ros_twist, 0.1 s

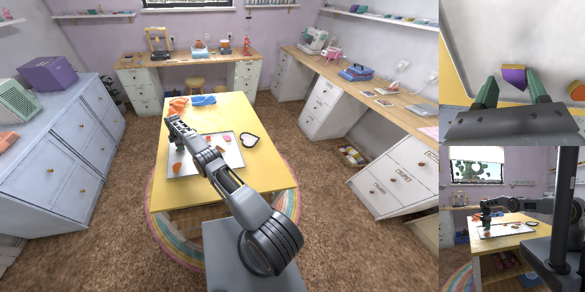R 638 290 31, 3 2 -100, -96 -29 -3, 54. Base. Camera -2 153 701, 66 -11 -74, -17 -98 0

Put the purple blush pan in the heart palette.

twist: {linear: {x: 0.016, y: 0.013, z: 0.040}, angular: {x: 0.05, y: -0.07, z: 0.00}}
gripper: {position: 0.050}
cmd_vel: {linear: {x: 0.000, y: 0.000}, angular: {z: 0.00}}
